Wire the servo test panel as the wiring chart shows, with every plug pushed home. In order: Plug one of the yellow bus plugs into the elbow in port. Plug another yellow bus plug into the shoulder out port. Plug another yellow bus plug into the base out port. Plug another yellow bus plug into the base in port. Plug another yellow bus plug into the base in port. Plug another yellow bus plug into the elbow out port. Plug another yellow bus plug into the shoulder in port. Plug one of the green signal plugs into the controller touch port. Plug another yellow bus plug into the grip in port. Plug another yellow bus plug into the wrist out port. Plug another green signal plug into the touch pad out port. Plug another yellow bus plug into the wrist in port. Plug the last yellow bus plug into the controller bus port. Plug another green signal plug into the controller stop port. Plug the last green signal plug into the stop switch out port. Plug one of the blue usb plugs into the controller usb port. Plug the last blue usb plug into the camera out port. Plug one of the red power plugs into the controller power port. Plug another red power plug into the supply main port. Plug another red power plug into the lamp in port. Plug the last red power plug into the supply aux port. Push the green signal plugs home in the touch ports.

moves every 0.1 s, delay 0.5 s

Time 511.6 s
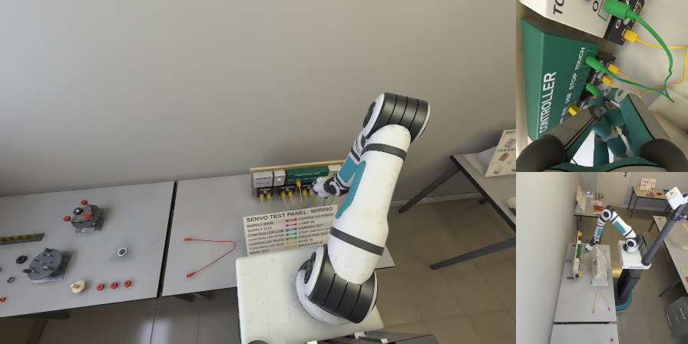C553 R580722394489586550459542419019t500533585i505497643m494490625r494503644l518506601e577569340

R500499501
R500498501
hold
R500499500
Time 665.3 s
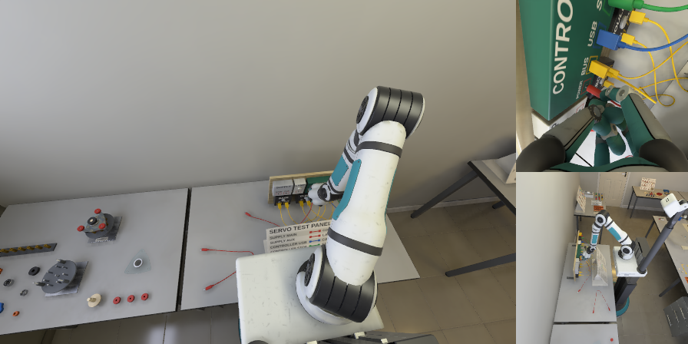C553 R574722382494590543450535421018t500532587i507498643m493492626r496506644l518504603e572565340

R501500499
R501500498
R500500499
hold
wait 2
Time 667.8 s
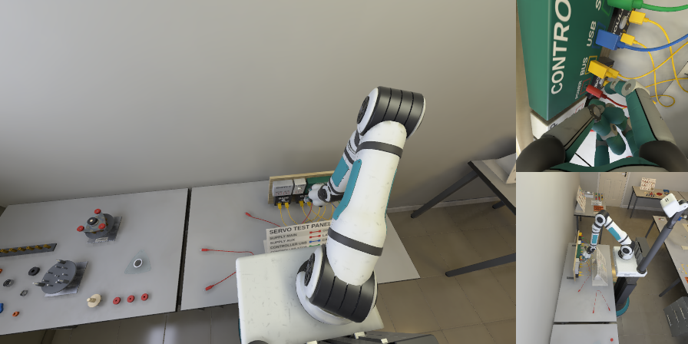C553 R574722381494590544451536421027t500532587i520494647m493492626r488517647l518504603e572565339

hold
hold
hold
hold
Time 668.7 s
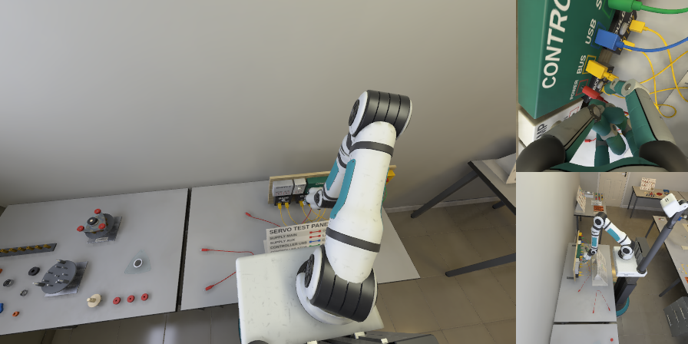C553 R574724381503586551455547424027t500532587i519493647m493492626r488517647l518504603e570569342

Ri483506488r511486489
Ri483507487r511486488
Ri483508486
Ri486506488
hold
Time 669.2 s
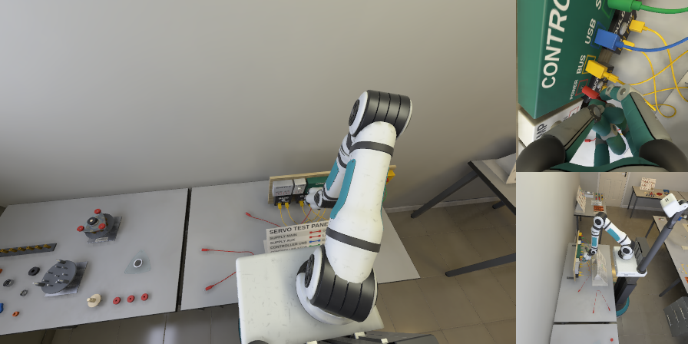C553 R574725381503586551455547424020t500532588i508497643m493492626r494507643l518504602e570569342

hold
R500493499
R500488499
R500487499
R500489500
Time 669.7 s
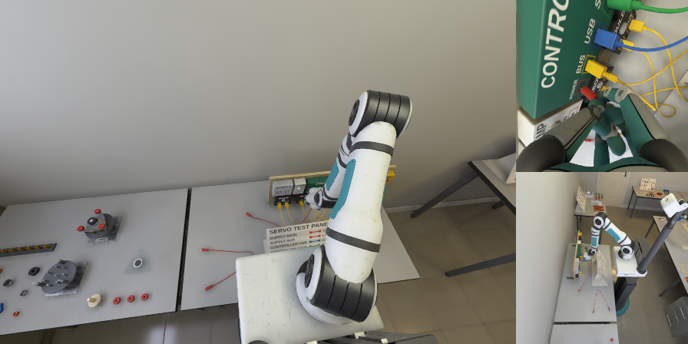C553 R574725381503586551455546424017t500532587i504498641m492492625r496503642l518504602e570569343

R500494499
Rr510489489
hold
hold
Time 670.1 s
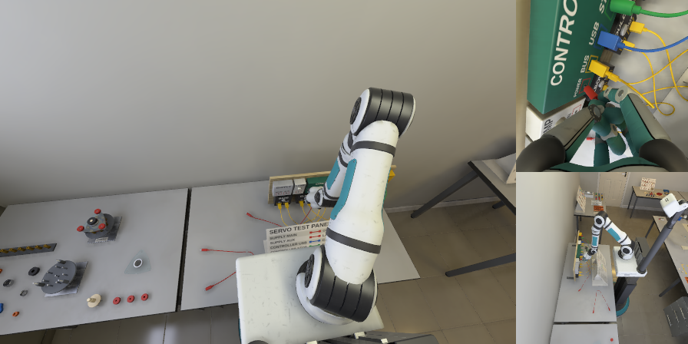C553 R574722381503586551455547424017t500532587i504498641m492492625r496504642l518504602e569567341

hold
hold
hold
Ri503501501r499504501
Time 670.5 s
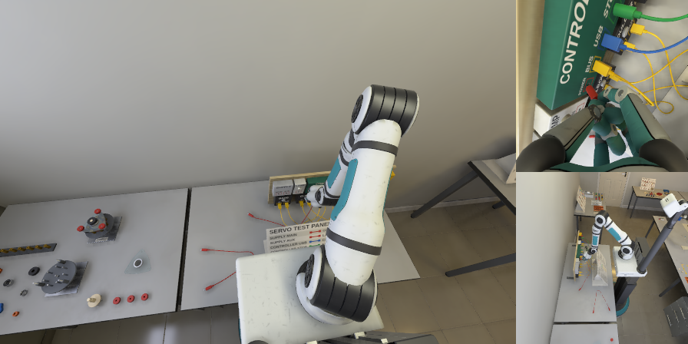C553 R574720381503586551455546424017t500532587i504498641m492492625r495504642l518504602e569564340

Ri513497505r495510504
Ri514496505r494511504
Ri515495505r491513505
Ri510497503r494508503
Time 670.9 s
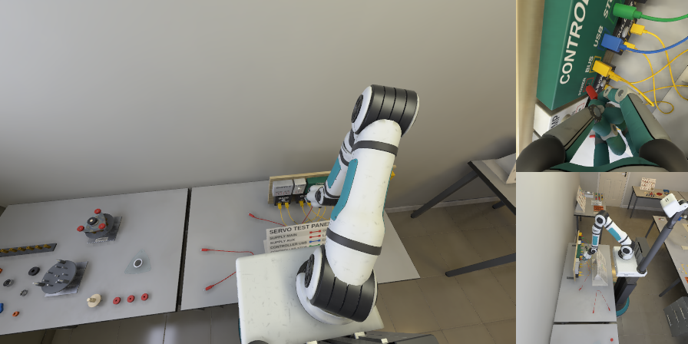C553 R574720381503586551455547424018t500532587i504498641m492492625r495504642l518504602e569564340

Ri504499501r498503501
Ri500500501r500499500
Ri498500499
Ri498500500
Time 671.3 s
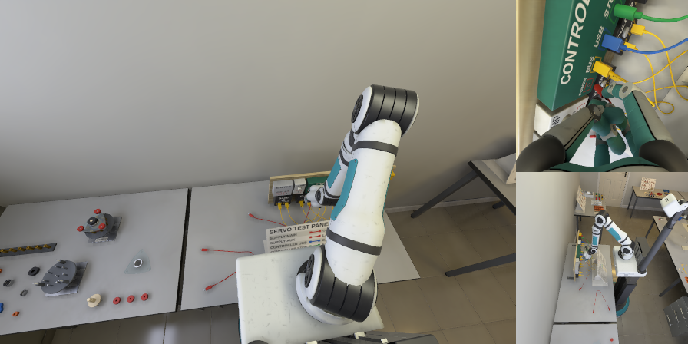C553 R574719381503586551455547424024t500532587i515495645m492492625r491513645l518504602e569564339

hold
hold
hold
hold
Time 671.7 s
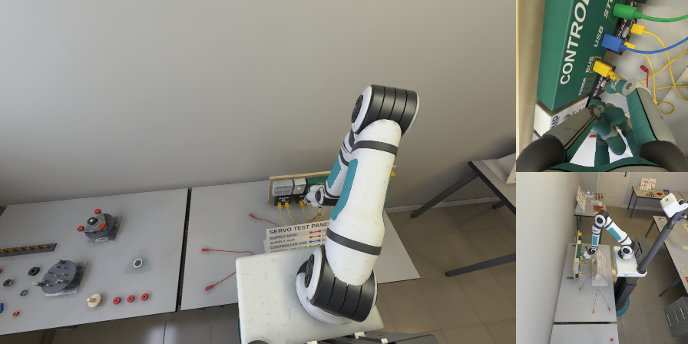C553 R574720381503586551455547424028t500532587i521493647m492492625r487518647l518504602e569564339

hold
R500490498
R498480496
R487475493500499500500
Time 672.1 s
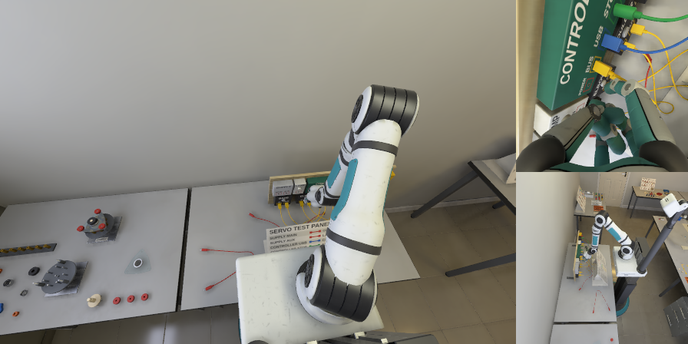C553 R574720381503586551455547424027t500532588i519493647m492492625r488517647l518504602e569564339

R473478491500498500500
R459494491500495501500
R451510491499493501500
R449520492498492501500
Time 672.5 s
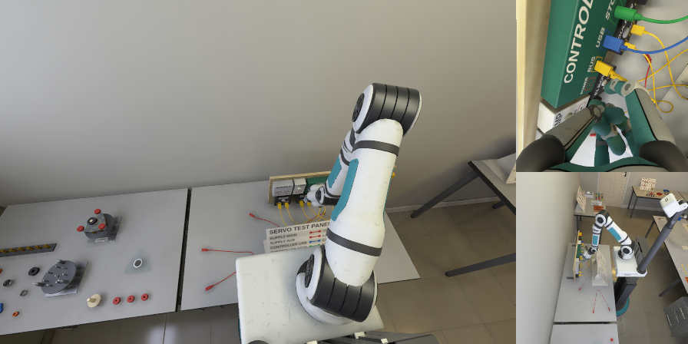C553 R574717380503586551455547424027t500532587i519493647m492492625r488517647l518504602e568563338

R450523492498490501500
R451524492499488500500
R451524491500487500500
R451524491500486500500
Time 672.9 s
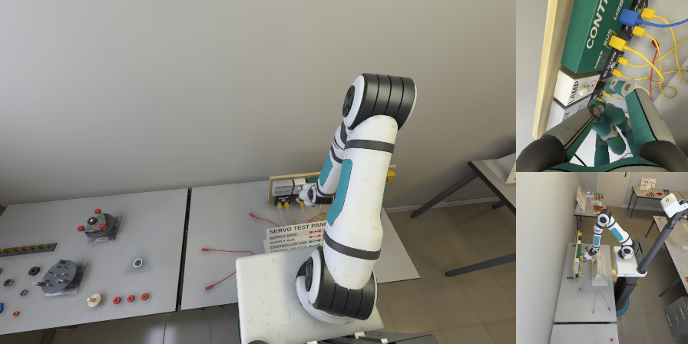C553 R560712377500586551459546421027t500532588i519493647m492492625r488517647l518504602e560556335

R451525492501484499500
R452526492502482499500
R454527493501479499500
R461527495499475500500
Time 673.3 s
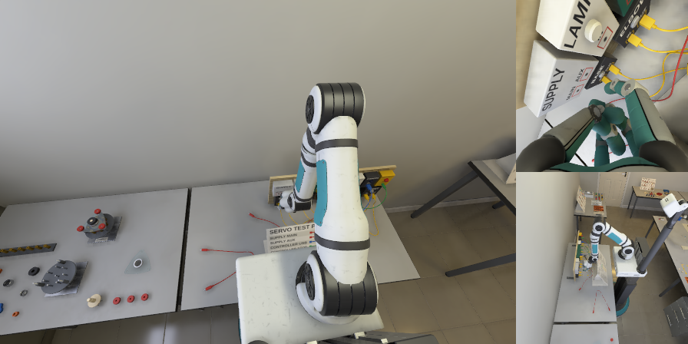C553 R538722374493587548472544415027t500532587i519493647m492492625r488517647l518504602e545564343

R469527498497473501500
R482524500494476502500
R492519502492481503500
R498515502493488503500
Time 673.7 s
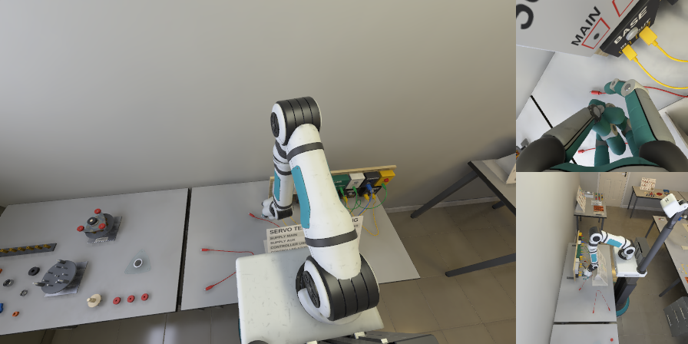C553 R516734371483587546495546411027t500532588i519493647m492492625r488517647l518504602e527576347

R501512502495494503500
R502506501497498502500
R502501500
hold
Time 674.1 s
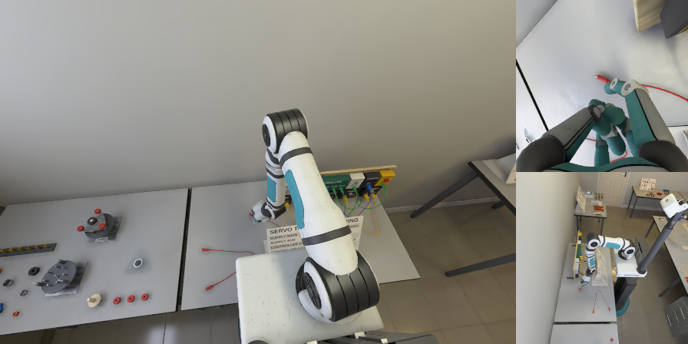C553 R503745369467589531527540413027t500532587i519493647m492492625r488517647l518504602e523587351

hold
hold
hold
hold
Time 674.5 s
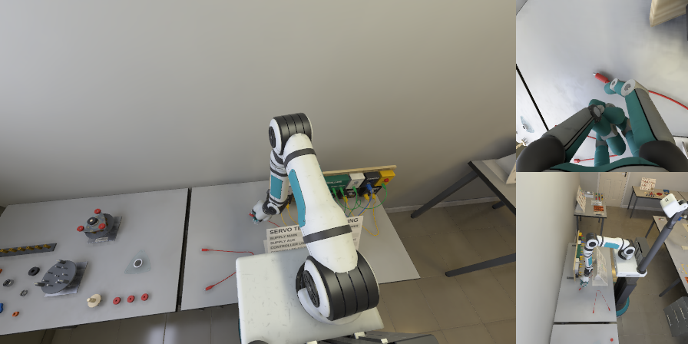C553 R502750370462590523533536413027t500532587i519493647m492492625r488517647l518504602e527592353

R502499499
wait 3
R498506503501500501500
R496514506502501502500
R496520506502502504500
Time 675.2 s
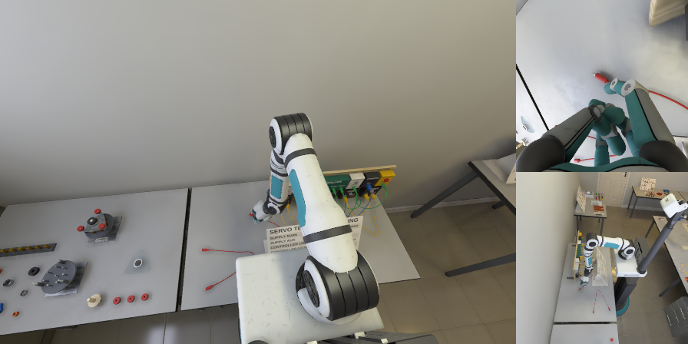C553 R503750370462590523533536413027t500532587i519493647m492492625r488517647l518504602e527592354

R496523504502503505500
R498520502
R500514500501501501500
R501506499
hold
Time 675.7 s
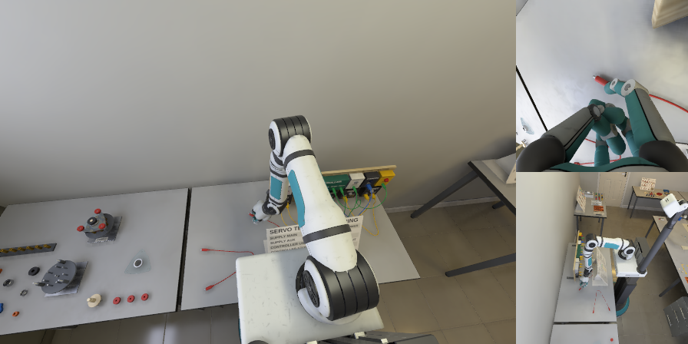C553 R502753372461589524532537413027t500532588i519493647m492492625r488517647l518504602e527595355

R501499500r501500500
hold
hold
hold
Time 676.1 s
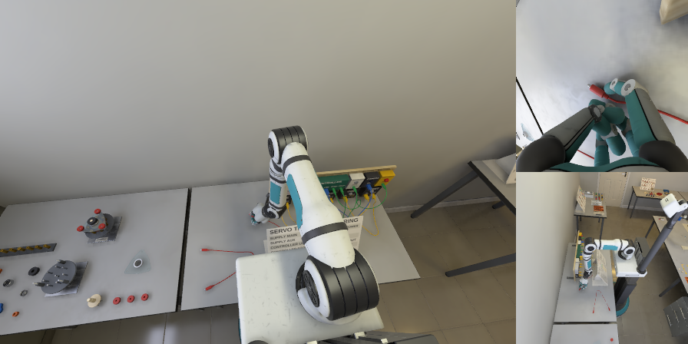C553 R500762373458587527528540413027t500532587i519493647m492492625r488517647l518504602e527605356

Ri492503499r506492499
hold
Ri494502500r504494500
Ri497501500
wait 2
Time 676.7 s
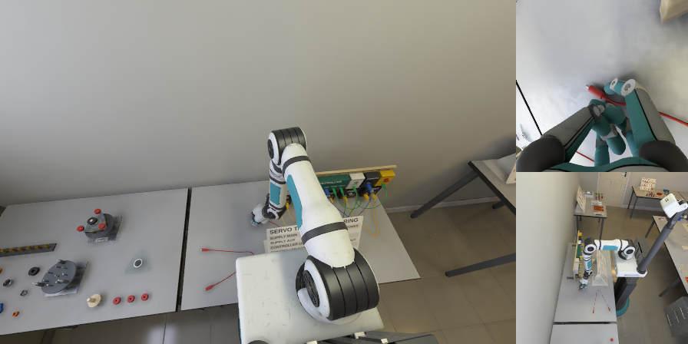C553 R500762373458587527527540413027t500532587i519493647m492492625r488516647l518504602e527606356

hold
hold
hold
R501500500
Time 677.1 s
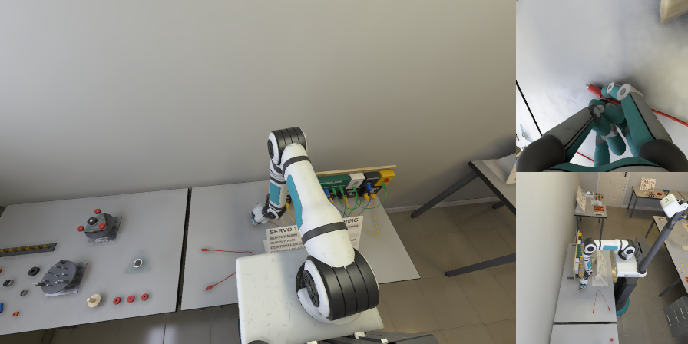C553 R500762373458587527527540413021t500532587i512496647m492492625r493510647l518504602e527606356

R501501500500501501500
hold
hold
Rr500501500
hold
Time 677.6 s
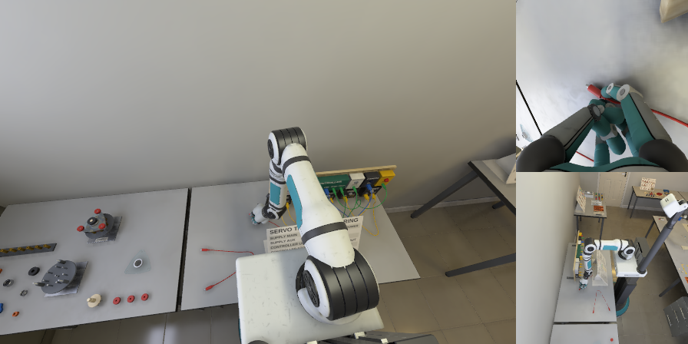C553 R500762373458587527527540413021t500532588i512496647m492492625r493510647l518504602e527606356

Ri501501500r500502500
Rr500501500
hold
Ri501501500
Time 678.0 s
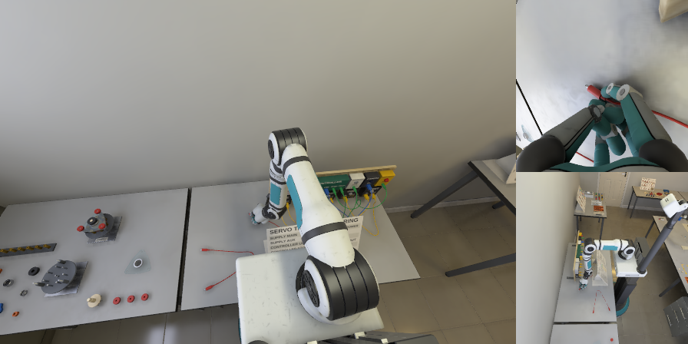C553 R500763373458586527526540412021t500532587i511496647m492492625r493509647l518504602e527606357

Rr506491495
Ri490504495r512483486
Ri481506486
Rr512485485
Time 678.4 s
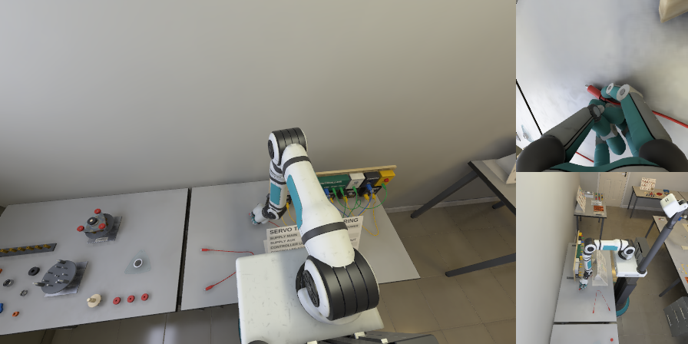C553 R500763373458586527526540412022t500532588i511496646m492492625r493510646l518504602e527606357

Ri481507486r515488485
Rr518490485
Rr518492486
Rr517493487
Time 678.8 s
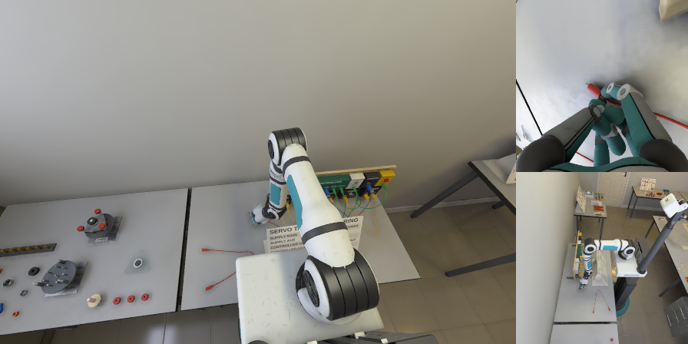C553 R500763373458586527526540412017t500532587i512496647m492492625r496503643l518504602e527606357

hold
hold
hold
R500495499
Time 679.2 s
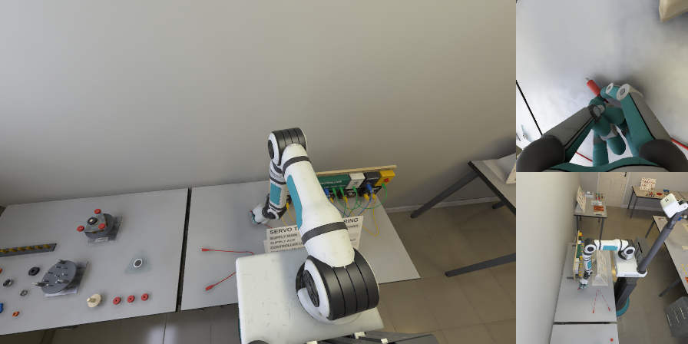C553 R500763373458586527526540412017t500532588i510496645m492492625r495498640l518504602e527607357

R500490499
R499485498
R498481498
R496476498
R495472498
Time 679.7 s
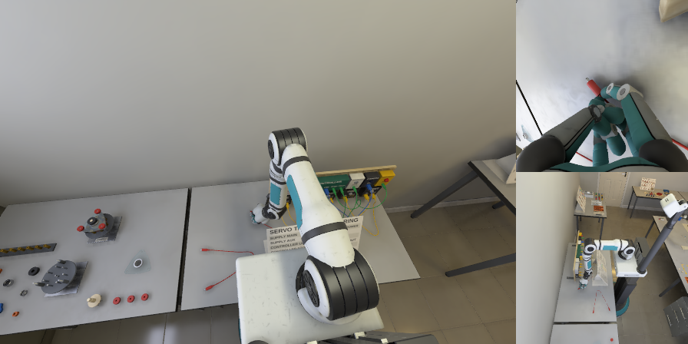C553 R500763373458586527526540412017t500532587i511496645m493492625r495499640l518504602e527606357

R494471498
R493472498500499500500
R492472498
R491472498500499501500
